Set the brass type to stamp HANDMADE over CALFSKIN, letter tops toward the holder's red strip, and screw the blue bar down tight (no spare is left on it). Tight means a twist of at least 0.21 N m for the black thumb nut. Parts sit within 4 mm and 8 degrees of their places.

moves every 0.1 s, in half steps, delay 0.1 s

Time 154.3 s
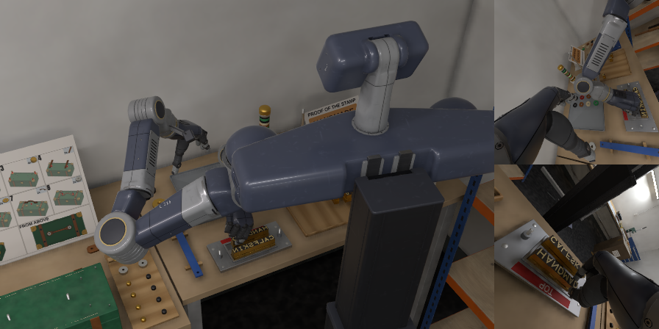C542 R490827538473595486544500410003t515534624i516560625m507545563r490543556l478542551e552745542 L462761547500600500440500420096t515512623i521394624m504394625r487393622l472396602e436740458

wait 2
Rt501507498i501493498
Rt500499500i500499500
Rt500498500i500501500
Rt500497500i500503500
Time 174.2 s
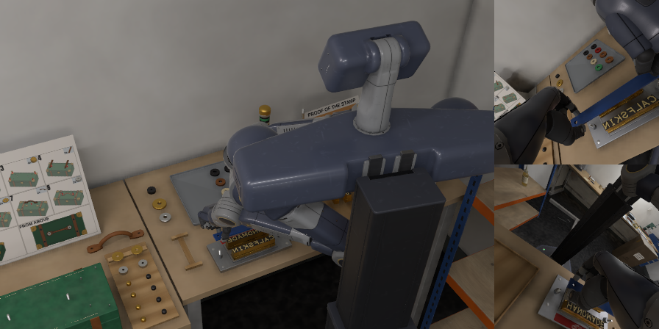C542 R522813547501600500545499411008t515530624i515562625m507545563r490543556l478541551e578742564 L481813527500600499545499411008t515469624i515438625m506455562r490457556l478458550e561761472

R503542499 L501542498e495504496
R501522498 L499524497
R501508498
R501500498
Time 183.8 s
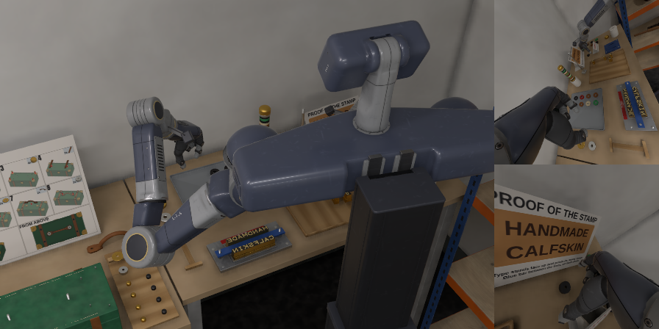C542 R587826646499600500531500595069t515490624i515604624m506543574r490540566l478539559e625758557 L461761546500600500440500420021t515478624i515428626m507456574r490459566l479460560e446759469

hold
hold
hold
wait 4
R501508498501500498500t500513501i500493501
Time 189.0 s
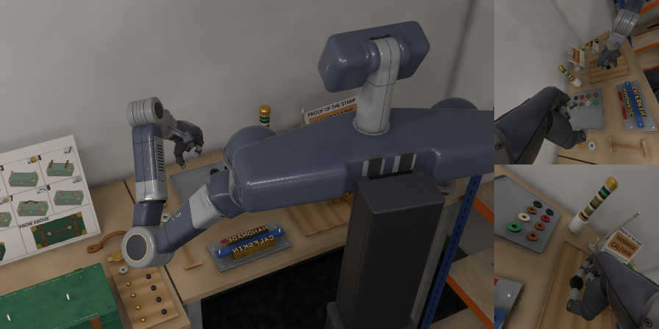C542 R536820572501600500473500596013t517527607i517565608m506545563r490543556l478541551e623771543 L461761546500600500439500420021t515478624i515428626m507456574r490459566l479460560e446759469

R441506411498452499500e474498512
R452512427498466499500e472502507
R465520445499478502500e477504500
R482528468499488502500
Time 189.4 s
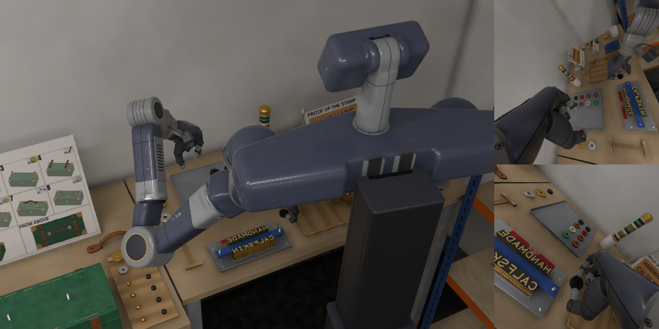C542 R524822554501600500444501583013t517527607i517565608m506545563r490543556l478541551e618771546 L461761546500600500439500420021t515478624i515428626m507456574r490459566l479460560e446759469

R496530488
R503520499
hold
hold
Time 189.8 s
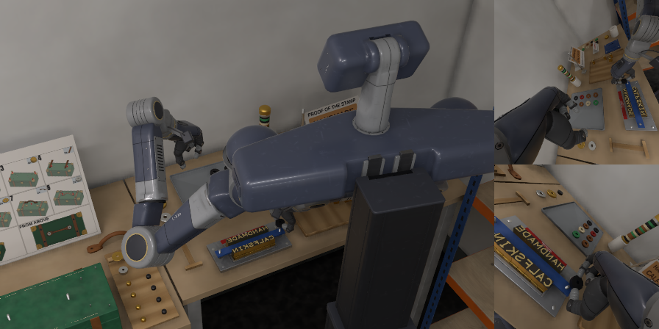C542 R523827552501600500441500581013t517527607i517565608m506545563r490543556l478541551e616772544 L461761546500600500439500420021t515478624i515428626m507456574r490459566l479460560e446759469

hold
R501500496
R503500492
R502500488
R502500488
R502502488
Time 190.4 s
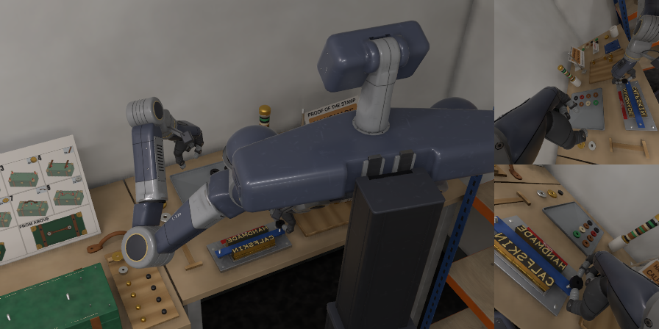C542 R523827551500600500441500581013t517527607i517565608m506545563r490543556l478541551e616772544 L461761546500600500440500420021t515478624i515428626m507456574r490459566l479460560e446759469

R502504490
R501504492
R501506496
R503506499
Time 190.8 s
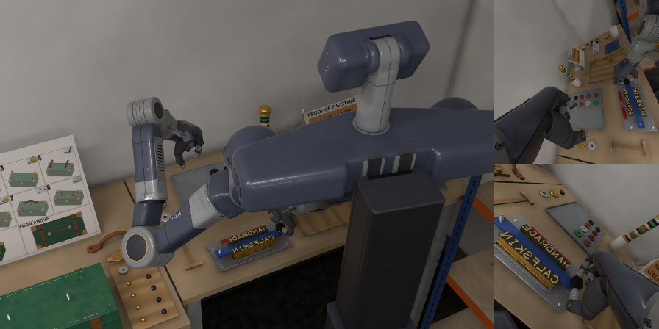C542 R522828549501600500441500581013t517527607i517565608m506545563r490543556l478541551e616773543 L461761546500600500440500420021t515478624i515428626m507456574r490459566l479460560e446759469

R503508499
R502508501
R502508501
hold
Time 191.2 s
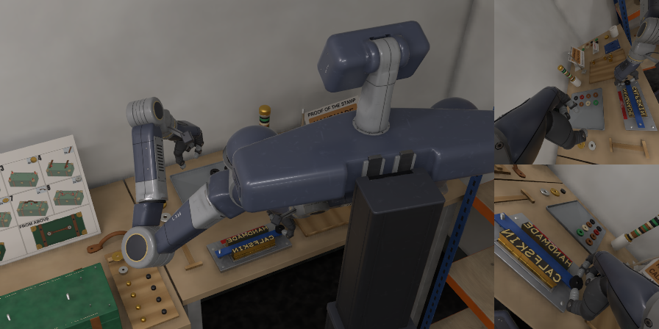C542 R522830548501600500441501581013t517527607i518565607m506545563r490543556l478541551e616773542 L461761546500600500439500420021t515478624i515428626m507456574r490459566l479460560e446759469

R502498501
hold
hold
hold
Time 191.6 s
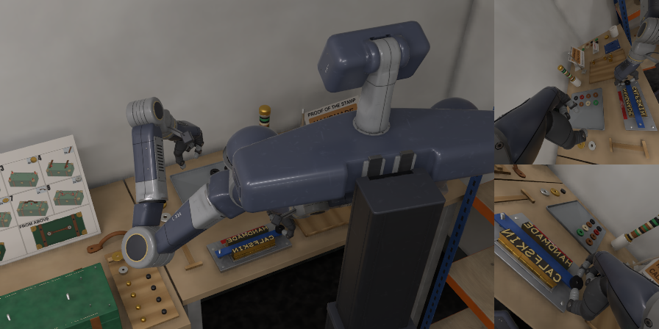C542 R522830548501600500441501581013t517527607i518565607m506545563r490543556l478541551e616774542 L461761546500600500440500420021t515478624i515428626m507456574r490459566l479460560e446759469

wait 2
R502490501
R503482503
R503482514
R504486525
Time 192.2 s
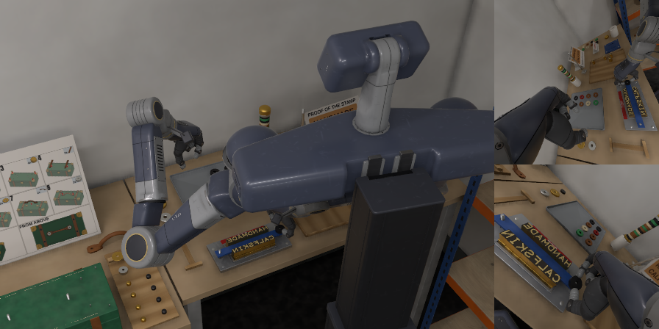C542 R523829548501600500441501581012t517527607i518564607m506545563r490543556l478541551e616773542 L461761546500600500440500420021t515478624i515428626m507456574r490459566l479460560e446759469

R505492523
Rt499506496i500499500
R501496515i500500501
R502500501500500500500
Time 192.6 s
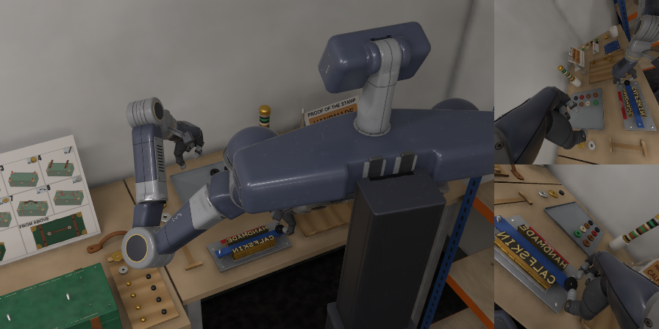C542 R523828550500600499440501580012t520525609i519559605m506545563r490543556l478541551e617773543 L461761546500600501440501420021t515478624i515428626m507456574r490459566l479460560e446759469

hold
hold
R500498506
hold
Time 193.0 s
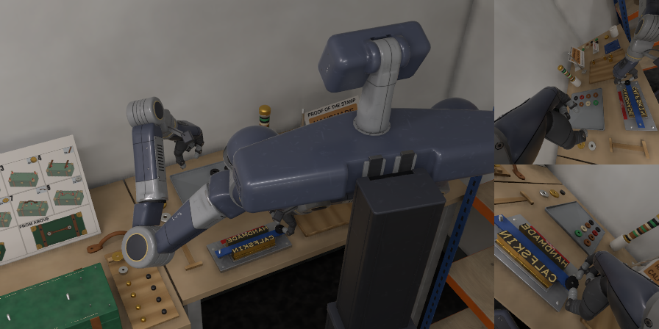C542 R523828549501600499440501580010t519527608i518560606m506545563r490543556l478541551e617773543 L461761546500600500439500420021t515478624i515428626m507456574r490459566l479460560e446759470

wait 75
R501500498500500500500
hold
hold
R501498503
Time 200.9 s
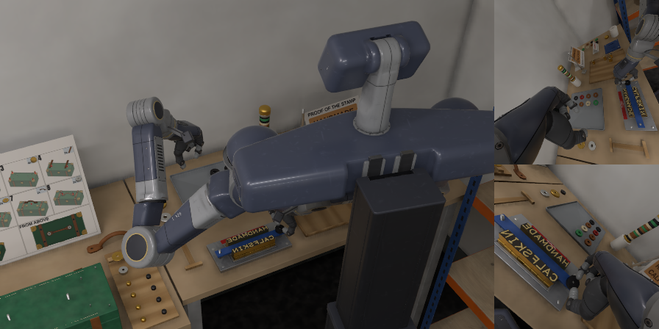C542 R523828549501600499440501580009t518528607i518560606m506545563r490543556l478541551e617773543 L461761546500600500439500420021t515478624i515428626m507456574r490459566l479460560e446759470

R503500499
hold
hold
Rt499506498i500497500
hold
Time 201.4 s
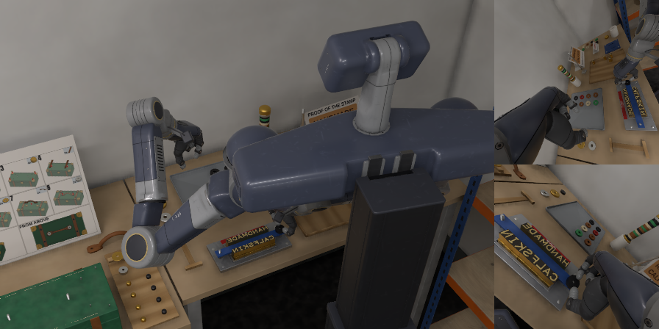C542 R523828549501600499440501580009t518529607i518560606m506545563r490543556l478541551e617773543 L461761546500600500440500420021t515478624i515428626m507456574r490459566l479460560e446759469

hold
R502500501
Rt500504497
hold
R501498504t500503499i500501500m500500501r500500501
R498496510t499498499i499507501m500499505r500500503l500499501
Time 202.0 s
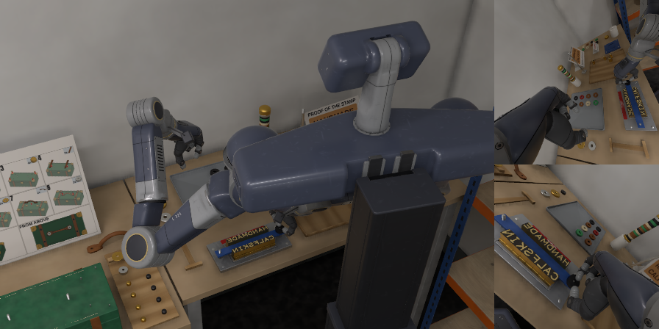C542 R524828548501600499440501580005t518531607i519557606m506545563r490543556l478541551e617773542 L461761546500600500439500420021t515478624i515428626m507456574r490459566l479460560e446759469

R497496514t499493499i498513501m500500506r500498507l501498506
R498498512502502501500t498492499i498514501m500498508r500498508l501498505
Rt498493500m500500507
Rt498496499r500499503l500500502
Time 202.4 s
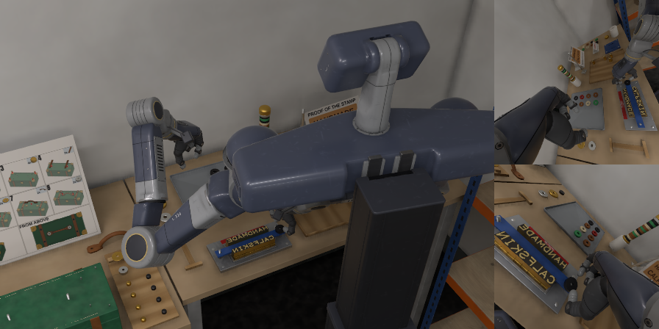C542 R523828551500600500440501580019t517523607i517570607m506543570r490541563l479539556e617773543 L461761546500600500440500420021t515478624i515428626m507456574r490459566l479460560e446759469

Rt500499499m500501503r500500502l500500502
hold
Rr500500501l500500502
hold
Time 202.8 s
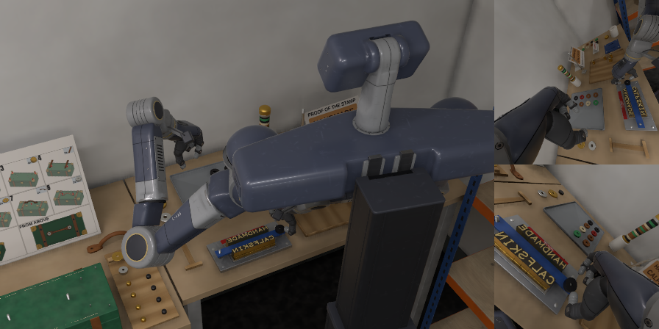C542 R523828550500600500440501580022t517521606i517573607m506544574r490541566l478539558e617773543 L461761546500600500440500420021t515478624i515428626m507456574r490459566l479460560e446759469

R501500496
R500500494l501500501
R498500493502502501500
R498502493
R499506496
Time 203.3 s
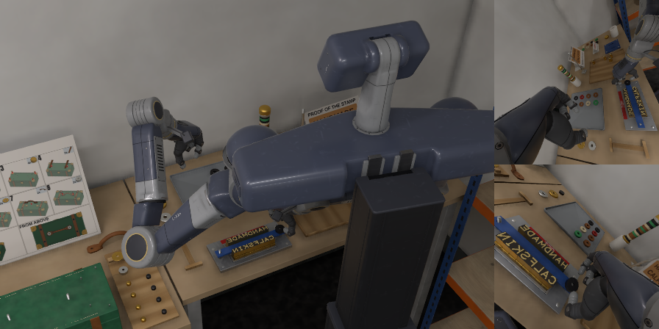C542 R522828550500600500441500581022t517521606i517573607m506544574r490540566l479539560e616773542 L461761546500600500440500420021t515478624i515428626m507456574r490459566l479460560e446759469

R501510498
R501510498
R501510498
R503508499
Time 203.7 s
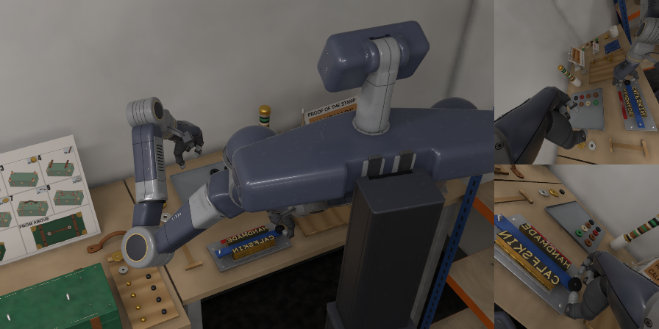C542 R522830549500600500441500581022t517521606i517573607m506544574r490540566l479539560e616774541 L461761546500600500440500420021t515478624i515428626m507456574r490459566l479460560e446759469

hold
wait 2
Rt500502500i500499500
Rt500504499i501496499m500500497r500500498l500500498
R496498492t500502500i500499500m500500499r500499500l500500499
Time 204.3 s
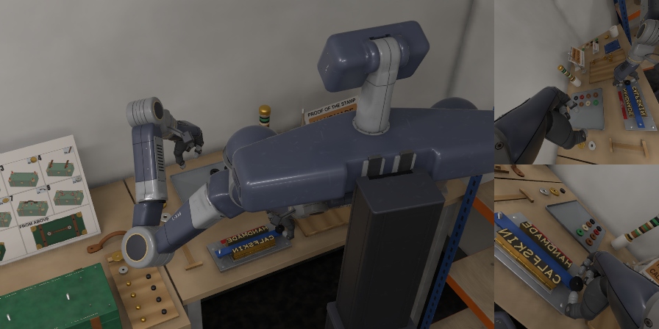C542 R522831549500600500441500581021t517522606i517572607m506544574r490540566l479539560e616774541 L461761546500600500439500420021t515478624i515428626m507456574r490459566l479460560e446759469

R490498481499498502500t499500500m500500501r500500501l500500501
R492498474t500499500m500500502r500500501l500500501
R506498472
R515500482
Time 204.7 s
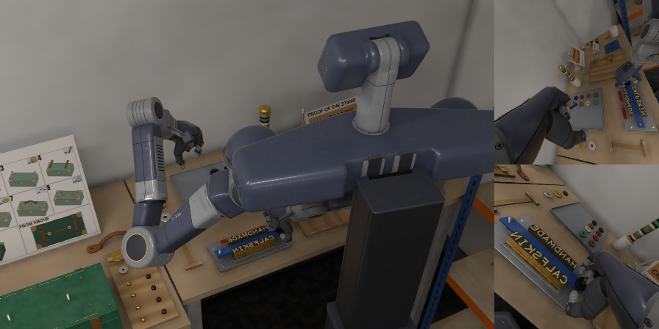C542 R521831545500600500440500580020t517522606i517571607m506544574r490540566l479539560e614775540 L461761546500600500439500420021t515478624i515428626m507456574r490459566l479460560e446759469

R516500504
R516500514
R520500516
R524500511i500497500e517490512
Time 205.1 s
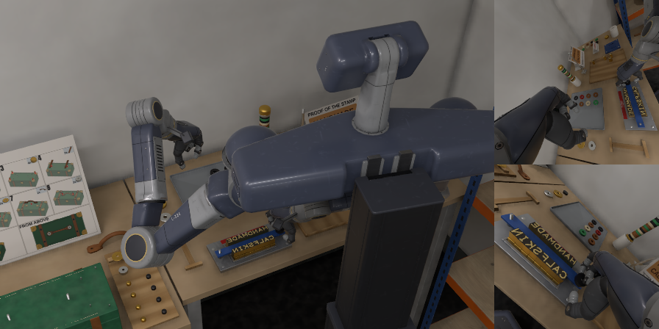C542 R523831546499600500440500580022t517522606i517574608m506544575r490540566l478539560e617775540 L461761546500600500440500420021t515478624i515428626m507456574r490459566l479460560e446759469

R526500505
R513500511i500496499
R487500531i500495499
R474498531
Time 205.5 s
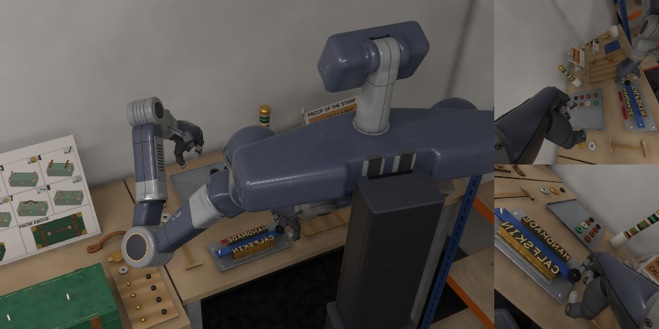C542 R526831549500600500440500580021t517522606i517571607m506544575r490540566l478539560e620773542 L461761546500600500439500420021t515478624i515428626m507456574r490459566l479460560e446759469

R481498506i500501500
R490500488
R487498483
R481498487t503502500
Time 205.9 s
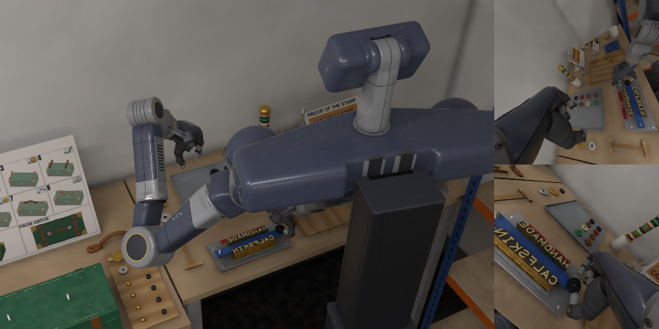C542 R522831550500600500440500580021t514521606i517571607m506544575r490540566l478539560e616774542 L461761546500600500439500420021t515478624i515428626m507456574r490459566l479460560e446759469

R477498494
R490498488
R515500469t502503499e510504491
R529500468t501502499
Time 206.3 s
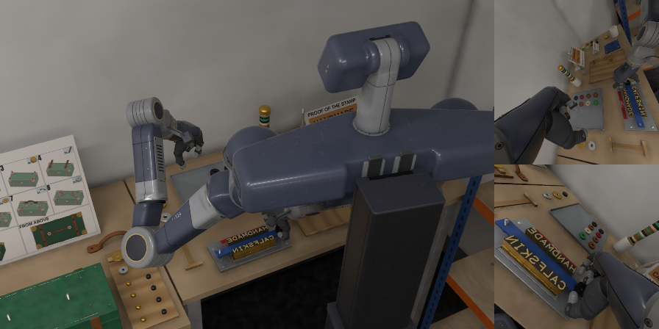C542 R519831547500600500440500580021t517522607i517572607m506544575r490540566l478539560e613775541 L461761546500600500440500420021t515478624i515428626m507456574r490459566l479460560e446759469

R522498491t499500500
R517498511
R520500516
R524500511i500497500
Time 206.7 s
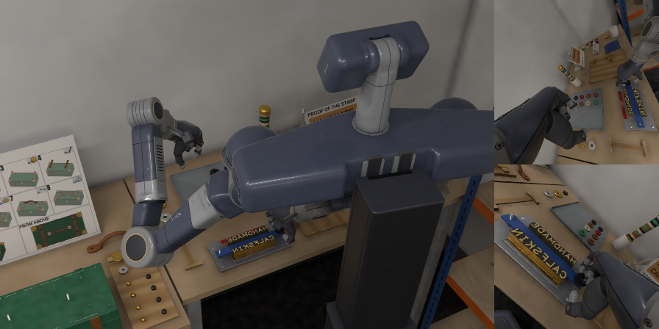C542 R523831546499600500440500580021t517523606i517574608m506544575r490540566l478539560e617775541 L461761546500600500440500420021t515478624i515428626m507456574r490459566l479460560e446759469

R524500504
R511500510i500496499
R487500529i500495499
R476498532
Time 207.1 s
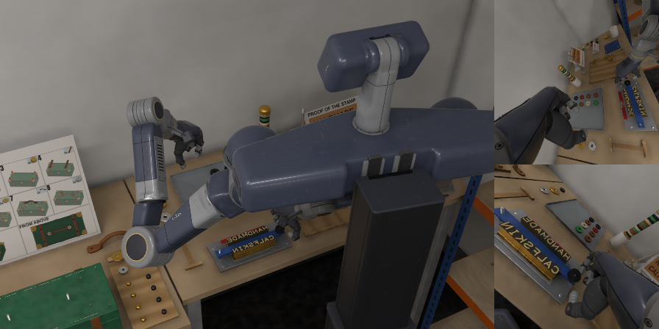C542 R526831549500600500440500580020t517522606i517571608m506544575r490540566l478539560e620773541 L461761546500600500439500420021t515478624i515428626m507456574r490459566l479460560e446759469

R481498506i500501500
R488500487
R487498483
R481498487t503501499
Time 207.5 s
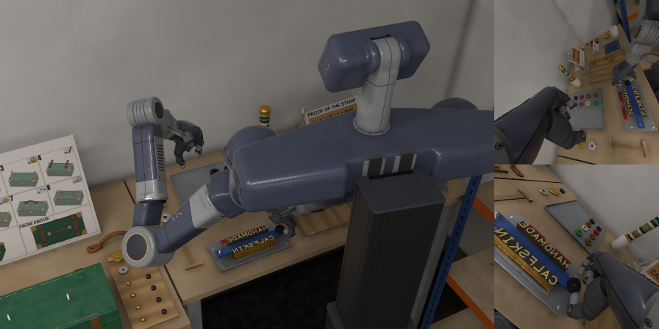C542 R522831550500600500440500580021t514521607i517571607m506544575r490540566l478539560e616774542 L461761546500600500439500420021t515478624i515428626m507456574r490459566l479460560e446759469

R477500494t504501499
R490498488t504502499
R515498469e509502493
R527500467
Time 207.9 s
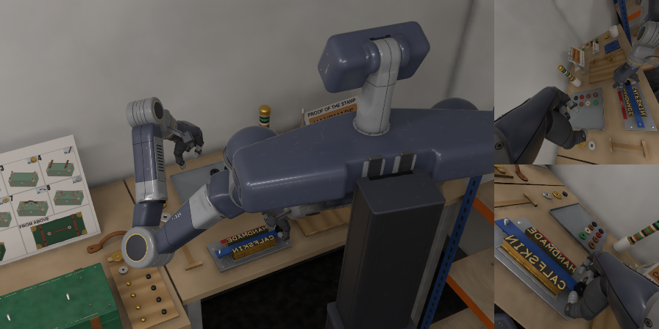C542 R519831547500600500440500580021t518522606i517572607m506544575r490540566l478539560e613775541 L461761546500600500440500420021t515478624i515428626m507456574r490459566l479460560e446759469

R522500491t499500500
R517500511
R520500516
R524500511
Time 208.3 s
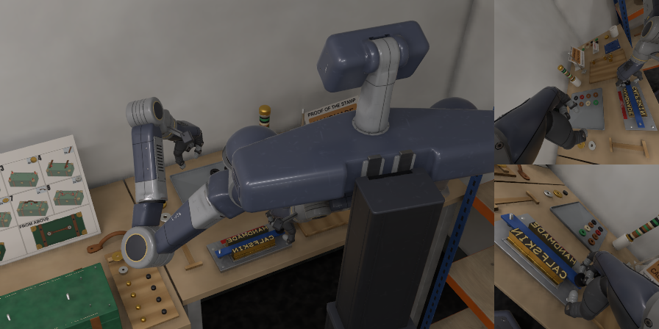C542 R523831546499600500440500580021t518523606i517574608m506544575r490540566l478539560e617775540 L461761546500600500440500420021t515478624i515428626m507456574r490459566l479460560e446759469

R524500504i499497500
R511500510t499500500i500496499
R487498529
R475498529
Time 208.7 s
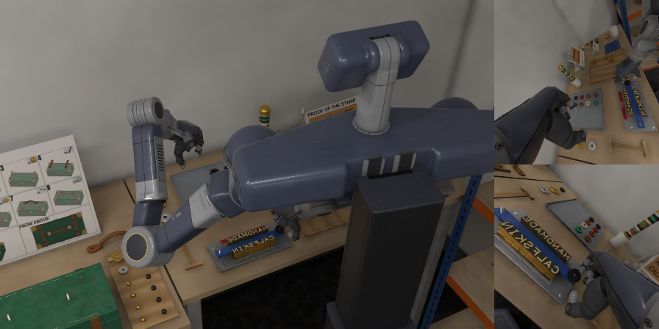C542 R526831549500600500440500580020t517522606i517571607m506544575r490540566l478539560e620773541 L461761546500600500439500420021t515478624i515428626m507456574r490459566l479460560e446759469

R481498506i500501500
R489500490
R486498484t502501500
R481498487
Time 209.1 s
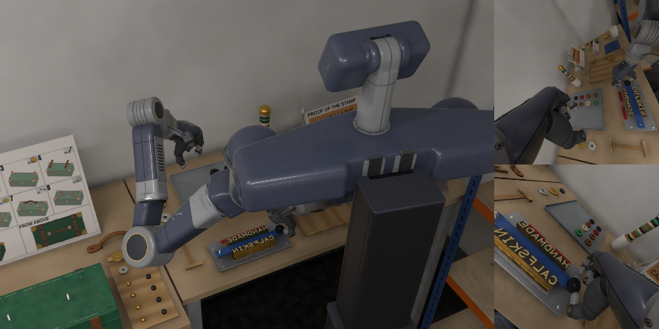C542 R522831550500600500440500580021t514521607i517571607m506544575r490540566l478539560e616774542 L461761546500600500439500420021t515478624i515428626m507456574r490459566l479460560e446759469

R476498491t504501500
R488500487t504502499
R515500469e509504493
R529498468
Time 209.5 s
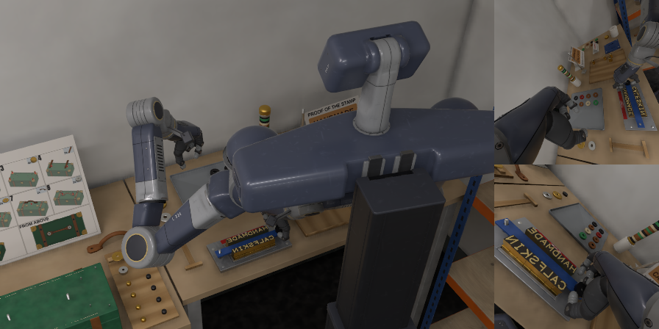C542 R519831547500600500440500580021t518522607i517572607m506544575r490540566l478539560e613775541 L461761546500600500440500420021t515478624i515428626m507456574r490459566l479460560e446759469

R524498492t499500500
R517500511
R518500515
R522500510i500497500
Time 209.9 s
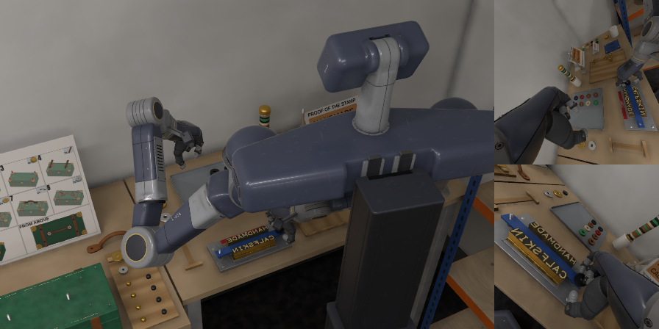C542 R523831546499600500440500580021t518522606i517574608m506544575r490540566l478539560e617775540 L461761546500600500440500420021t515478624i515428626m507456574r490459566l479460560e446759469

R526500505t499500500
R513500511i499496500
R487500529i500495499
R474498531
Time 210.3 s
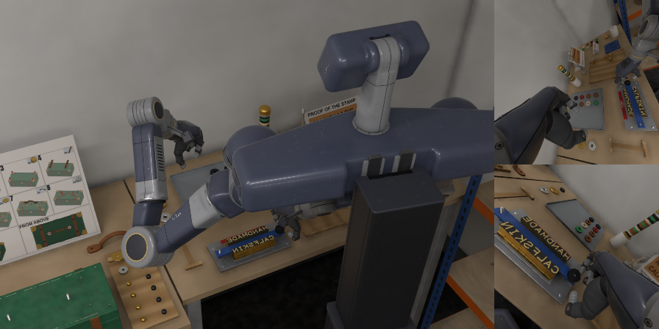C542 R526831549500600500440500580020t517522606i517571608m506544575r490540566l478539560e620773541 L461761546500600500439500420021t515478624i515428626m507456574r490459566l479460560e446759469

R481498506i500501500
R490500488
R487498483
R481498487t503501500
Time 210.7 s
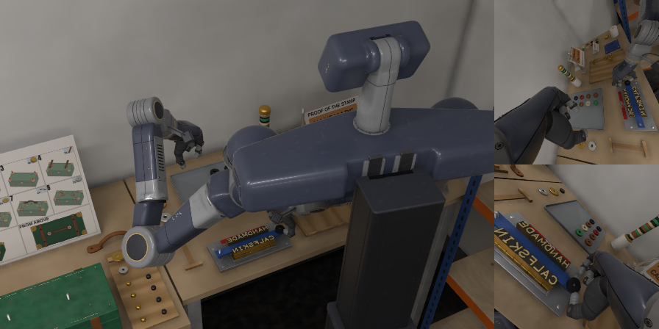C542 R522831550500600500440500580021t514521607i517571608m506544575r490540566l478539560e616774542 L461761546500600500439500420021t515478624i515428626m507456574r490459566l479460560e446759469

R477498494t504501500
R483498494t504502499
R503500486
R518500485e513498498
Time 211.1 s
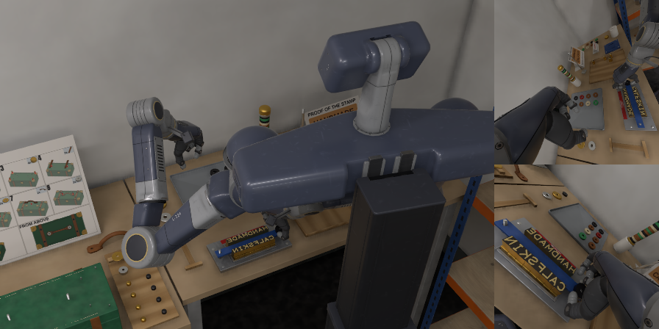C542 R518831548500600500440500580021t518521607i517572608m506544575r490540566l478539560e613775541 L461761546500600500440500420021t515478624i515428626m507456574r490459566l479460560e446759469

R526498499t499501500
R521498507t498500500
R511500504
Rt499499500
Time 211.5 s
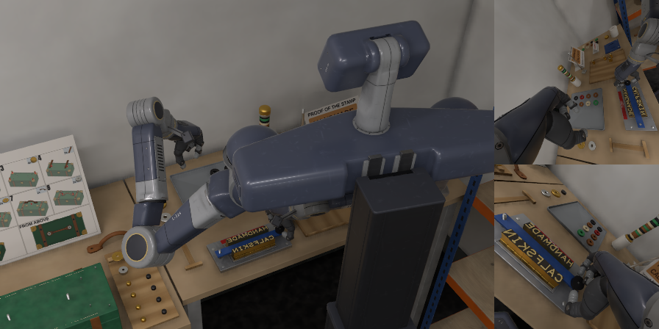C542 R522831548499600500440500580020t517523606i517572608m506544575r490540566l478539560e616774541 L461761546500600500439500420021t515478624i515428626m507456574r490459566l479460560e446759469

hold
hold
R492500493
R486500484
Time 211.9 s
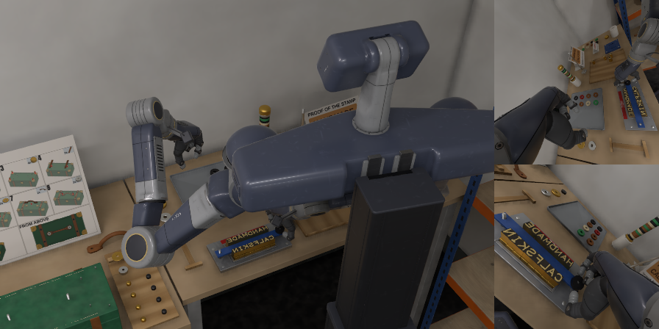C542 R522831548500600500440500580021t517522606i517572608m506544575r490540566l478539560e617774541 L461761546500600500440500420021t515478624i515428626m507456574r490459566l479460560e446759469

R497500478501500498500
R513498477
R516498491
R514500507
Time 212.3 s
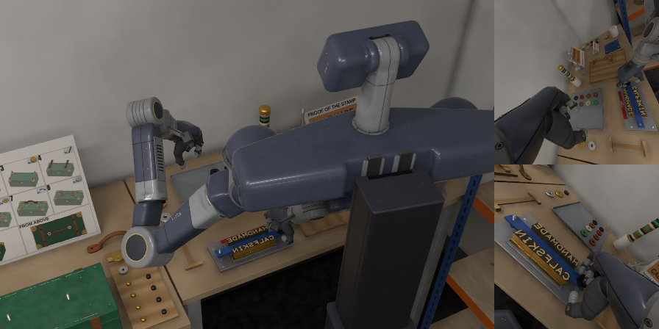C542 R522831544500600500440500580022t517522606i516574608m506544575r490540566l478539560e615775539 L461761546500600500440500420021t515478624i515428626m507456574r490459566l479460560e446759469

R516500514i500497499
R522500514i500497499
R524500509i500496499
R521500506
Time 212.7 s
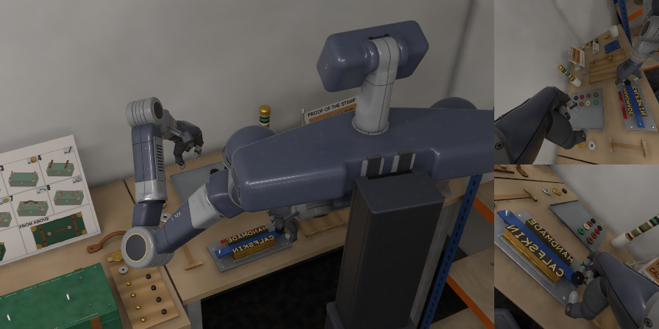C542 R525831547501600500440500580022t517522606i517574608m506544575r490540566l478539560e618774540 L461761546500600500440500420021t515478624i515428626m507456574r490459566l479460560e446759469

R500500519i500495499
R477498534
R477498522i500499500e477498511
R487498495i500501500e486500503
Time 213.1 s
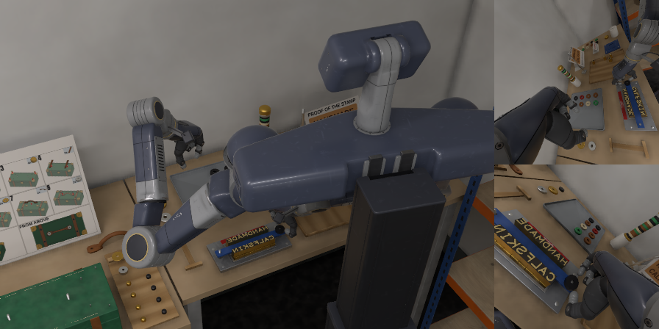C542 R523831552501600500440501580020t516521606i517570607m506544575r490540566l478539560e618774541 L461761546500600500439500420021t515478624i515428626m507456574r490459566l479460560e446759469

R488498485i500502500e486504497
R483498483e482506496
R478498490t503502500e479506499
R481500493t504502499e482504498
